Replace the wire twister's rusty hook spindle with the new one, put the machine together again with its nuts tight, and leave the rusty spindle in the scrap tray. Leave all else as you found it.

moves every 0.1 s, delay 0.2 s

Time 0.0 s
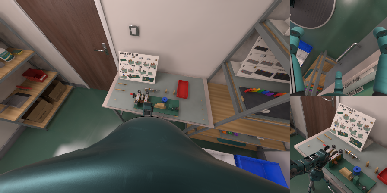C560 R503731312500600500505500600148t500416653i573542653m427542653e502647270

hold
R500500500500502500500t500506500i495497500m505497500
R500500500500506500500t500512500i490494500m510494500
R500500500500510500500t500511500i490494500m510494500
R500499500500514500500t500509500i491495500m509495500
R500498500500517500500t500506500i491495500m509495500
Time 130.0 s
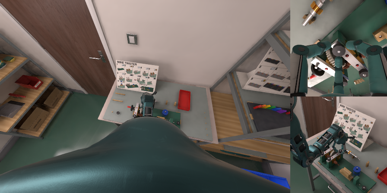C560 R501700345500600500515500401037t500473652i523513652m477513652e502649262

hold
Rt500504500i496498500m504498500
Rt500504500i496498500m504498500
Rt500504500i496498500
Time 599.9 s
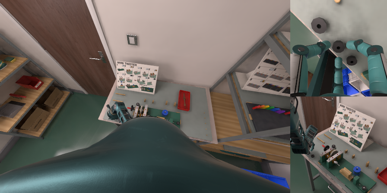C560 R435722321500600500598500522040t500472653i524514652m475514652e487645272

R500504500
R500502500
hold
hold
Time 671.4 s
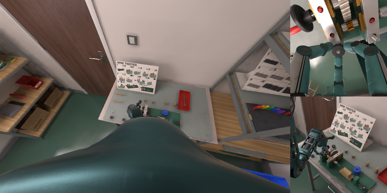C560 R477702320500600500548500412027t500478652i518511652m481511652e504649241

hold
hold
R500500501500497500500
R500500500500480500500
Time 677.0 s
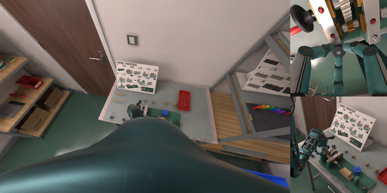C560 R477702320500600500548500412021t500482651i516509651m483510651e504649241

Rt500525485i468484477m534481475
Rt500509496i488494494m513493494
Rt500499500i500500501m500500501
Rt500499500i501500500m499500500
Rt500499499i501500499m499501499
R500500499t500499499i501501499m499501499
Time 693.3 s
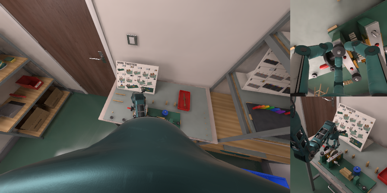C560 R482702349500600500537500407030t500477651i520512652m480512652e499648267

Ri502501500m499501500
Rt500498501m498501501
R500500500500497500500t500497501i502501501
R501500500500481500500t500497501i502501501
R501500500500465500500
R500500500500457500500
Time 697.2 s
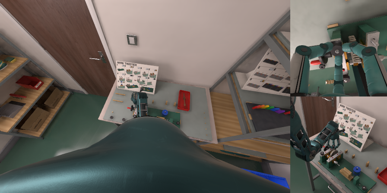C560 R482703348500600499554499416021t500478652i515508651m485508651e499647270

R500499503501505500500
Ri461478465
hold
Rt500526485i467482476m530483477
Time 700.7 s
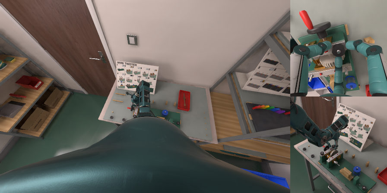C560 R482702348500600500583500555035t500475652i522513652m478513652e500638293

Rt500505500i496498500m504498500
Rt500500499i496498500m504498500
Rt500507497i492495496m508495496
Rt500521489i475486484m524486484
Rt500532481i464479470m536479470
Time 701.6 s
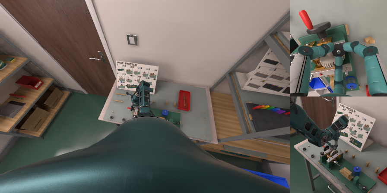C560 R482703348500600500584500555021t500481652i517510651m484509651e500638292

R500499501501547499500
R501499502500546500500
R503499503500530500500t500530480i458475463m538478467
R503499499500513500500i460477464m541476464
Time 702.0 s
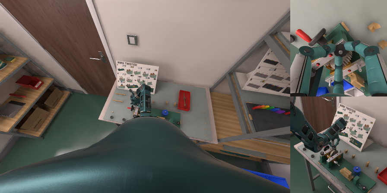C560 R482703349501600500600499506021t500484650i518510652m483510651e501642285

Ri462478466
hold
R503499497500507500500
R503499497500521500500
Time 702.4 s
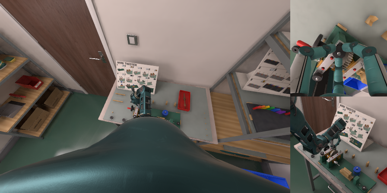C560 R481702349500600500600500491021t500485650i515509651m480512652e501643280

R503499497500534500500t500529481i462479465
R503499496500527500500i462480465
R502499496500513500500i462480465m544475462
R505499495t500527480m543475463
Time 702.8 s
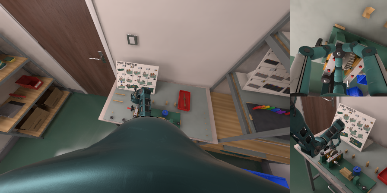C560 R481702349499600500593500464021t500486650i516509651m479512652e501645277

Rt500525482i461478465m543475464
R506499495500503500500t500519487i469482476m534480476
Rt500507496i488493494m513492494
Rt500499500i500500501m500500501
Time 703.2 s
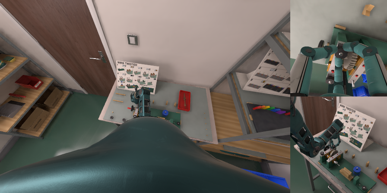C560 R481702349500600500592500460020t500488649i517510652m480512652e501645275

Rt500499500i501500500m499500500
Rt500500499i500500499m499501499
Rt500501499i500500499m498501500
Rt500497499i503502499m496502500
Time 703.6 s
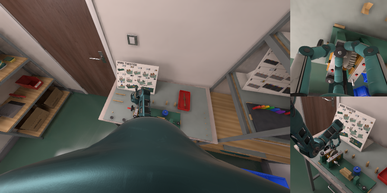C560 R482702349500600500591500458026t500483651i520511653m479512653e501646275

Rt500495500i504503500
Rt500493500m499500500
Rt500493501
Rt500497501
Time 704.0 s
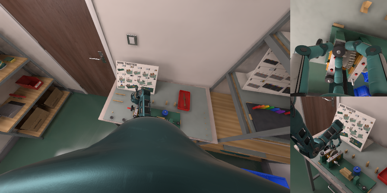C560 R482702349500600500591500458034t500477651i522513652m476514652e501646275

Rt500499501
R500499500
R500494500
R499489499500498500500
R499486496500493500500
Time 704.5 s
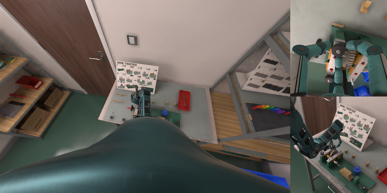C560 R482702349500600500591500458038t500473652i523514652m476514652e501646275

R498485492500489500500
R497489486500485500500
R496494482500484500500
R497497488499490500500
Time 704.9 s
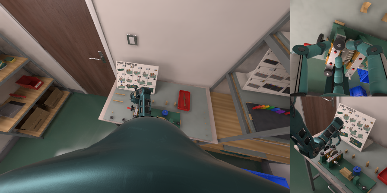C560 R481697347500600500594500466038t500473652i523514652m476514652e500646275

R499499496
hold
R500500501500500500500
R500500499500499500500
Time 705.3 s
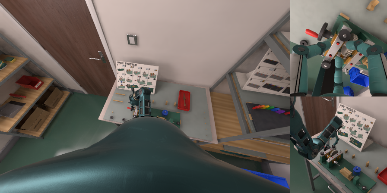C560 R480695342500600500598500481038t500473652i523514652m476514652e501646273

R498500491500493500500
R497500482500486500500
R496500478500483500500
R495501477500482500500
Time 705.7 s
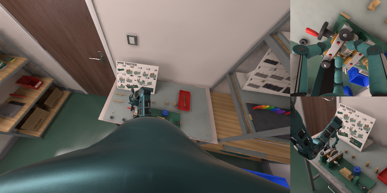C560 R480695340500600500599500485038t500473652i523514652m476514652e500646272

R495501477500482500500
R495501476499483500500
R495502476499483500500
R496504478499483500500
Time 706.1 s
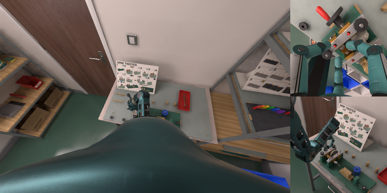C560 R478695331500600501599500511038t500473652i523514652m476514652e500648267

R497509483500484500500
R499513489500486500500
R500514495499491500500
R500513499499495500500
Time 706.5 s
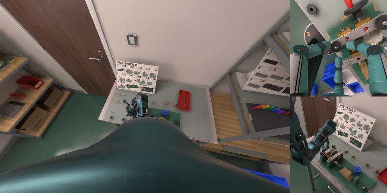C560 R477697321500600501593500536038t500473652i523514652m476514652e500649262

R500508500
R500503500
hold
hold
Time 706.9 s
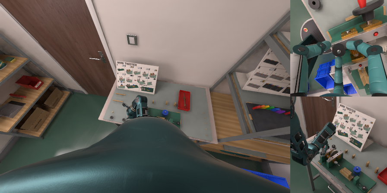C560 R477702320500600500589500545038t500473652i523514652m476514652e500648262

Rt500502500i498499500m502499500
Rt500508500i493496500m507496500
Rt500503499i496498498m504497498
Rt500515494i481489491m519489491
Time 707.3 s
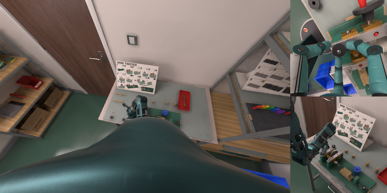C560 R477703320500600500589500545037t500473652i523513652m477513652e500649262

Rt500503500i501500500m502499500
Rt500502500i495497499m504498499
Rt500515493i479488488m520489488
Rt500524486i469482478m530483478
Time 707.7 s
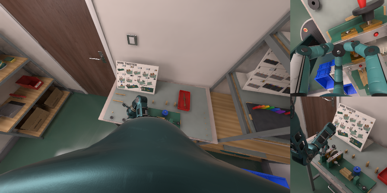C560 R477703320500600500590500545024t500480651i519511651m483510651e500648262

R500500500500503500500
R500499500500521500500t500522487i471483479m528484480
R500499499500540500500i472484480
R500499499501550500500t500525485i468482476m531482476
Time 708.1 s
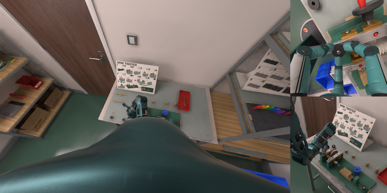C560 R477703320500600500590500543022t500481651i517510651m484509651e500649262

R499499500501549500500t500530482i466481473m534481472
R498499501501532500500t500534478i463479468m535480468
Rt500531479i461477466m535480469
R502499502t500529480m534480470
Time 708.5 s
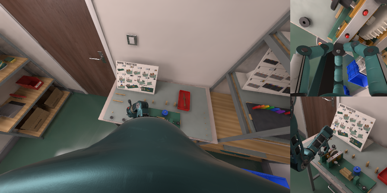C560 R476703320500600499598500481021t500480651i518510651m486508650e501649251

hold
Rt500523486i468481477m528484479
Rt500508496i488493494m510494494
Rt500499500i500500501m500500501
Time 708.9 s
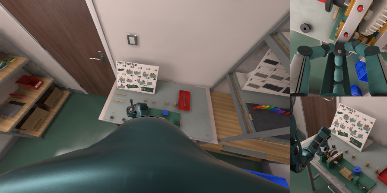C560 R477703319500600499596500472021t500482650i519511651m486508649e502649249

Rt500499500i501500500m499500500
Rt500499500i501501500m499501500
Rt500499499i501501499m499501499
Rt500499499i502501500m498501499
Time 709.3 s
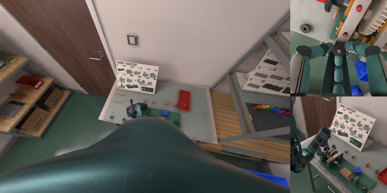C560 R477702320500600500596500471025t500479651i520512652m484509651e502649250

Rt500499499
hold
hold
hold
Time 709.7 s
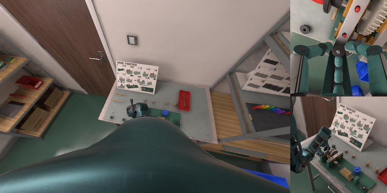C560 R477702320500600500596500470030t500476650i522513652m481511650e502649249

hold
Rt500501500
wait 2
R500499500
R500496500
R500493500
R500495500
Rt500499500m498501501
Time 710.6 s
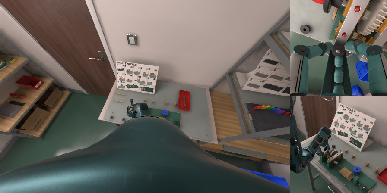C560 R477702320500600500596500470030t500477650i522513652m481511650e502649249

Rt500497501i501501500m496502502
Rt500496501m496503502
R500498500t500496502i502501501m496502502
R496493500500497500500
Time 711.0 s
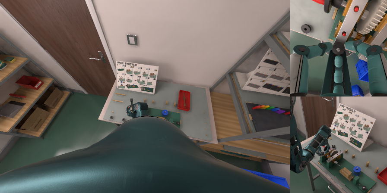C560 R477700320500600500596500470032t500476651i523513652m480512650e501649249

R490488501500494500500m498501501
R479490502500492500500
R470495502500489500500
R462498503500489500500
